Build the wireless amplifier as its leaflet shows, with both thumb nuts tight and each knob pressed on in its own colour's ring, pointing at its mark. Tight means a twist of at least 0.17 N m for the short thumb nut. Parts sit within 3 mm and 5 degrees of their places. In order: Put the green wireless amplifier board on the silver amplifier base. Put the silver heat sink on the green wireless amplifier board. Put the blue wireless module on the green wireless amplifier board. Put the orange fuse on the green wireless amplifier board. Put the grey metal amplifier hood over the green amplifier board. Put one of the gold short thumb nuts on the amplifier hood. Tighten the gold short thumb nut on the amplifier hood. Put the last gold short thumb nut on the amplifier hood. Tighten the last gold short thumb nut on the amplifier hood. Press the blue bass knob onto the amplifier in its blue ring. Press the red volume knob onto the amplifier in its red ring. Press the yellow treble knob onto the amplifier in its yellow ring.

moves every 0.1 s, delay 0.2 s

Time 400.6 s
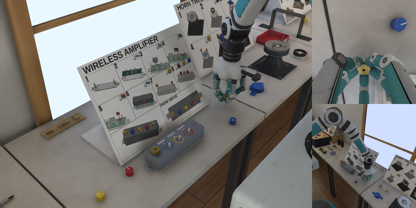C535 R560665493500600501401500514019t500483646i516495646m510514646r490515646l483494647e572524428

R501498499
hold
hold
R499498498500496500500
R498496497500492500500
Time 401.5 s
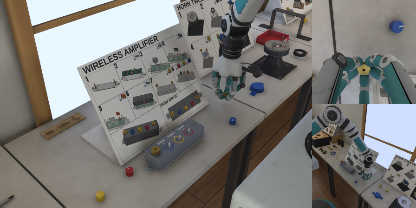C535 R559662492500600500400500503019t500483646i516494646m510514646r490515646l483494646e572522426

R492491489500484500500
R492491488500484500500
R491493487500484500500
R490495486500484500500
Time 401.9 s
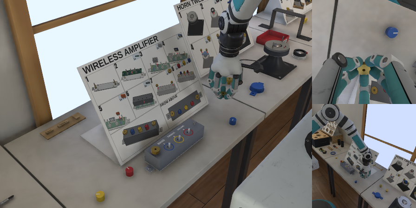C535 R556658488500600500402500478019t500483646i516495646m510514646r490515646l483494646e570518423

R491498486500484500500
R491498487500484500500
R490497486500484500500
R490497486500484500500
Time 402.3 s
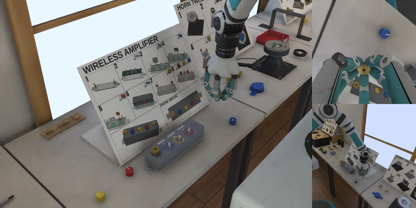C535 R551657483500600501411501454019t500483646i516495646m510514646r490515646l483494646e568515420

R490498485500484500500
R490498486500484501500
R491498485500484501500
R491498486500484500500
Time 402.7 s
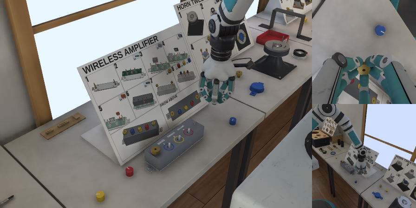C535 R547656477500600501425501434019t500483646i516495646m510514646r490515646l483494646e566513416

R490498486500484500500
R490498486500484500500
R490498485500484500500
R490497486500484500500
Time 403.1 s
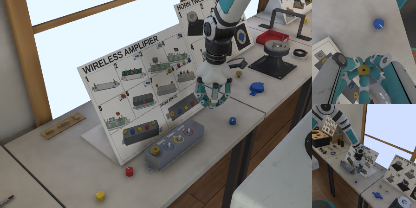C535 R542655471500600501444501417019t500483646i516495646m510514646r490515646l483494646e564511413

R491497486500484500500
R491498486500484500500
R490499486500484500500
R490499487500484500500
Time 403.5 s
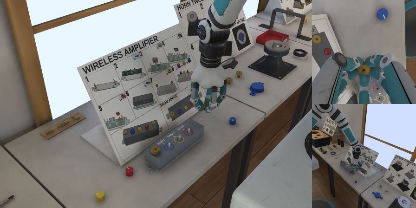C535 R538655464500600501467501406019t500483646i516495646m510514646r490515646l483494646e562509410

R490499487499484500500
R491500487499484500500
R491501488500484501500
R493501490500484501500
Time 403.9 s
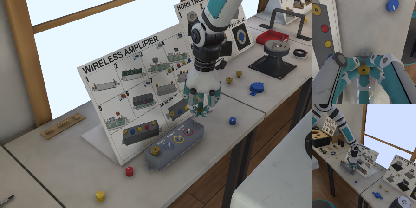C535 R533655458500600501491501400019t500483646i516495646m510514646r490515646l483494646e559508407

R495503493500484500500
R497505496500485500500
R500505498500491500500
R501503499500497500500
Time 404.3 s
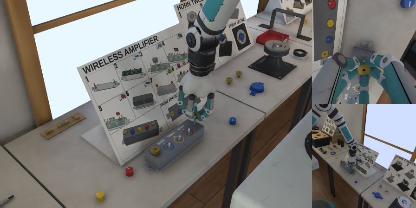C535 R529655454500600500513501401019t500483646i516495646m510514646r490515646l483494646e557508406

hold
R501500500r508484490
hold
hold
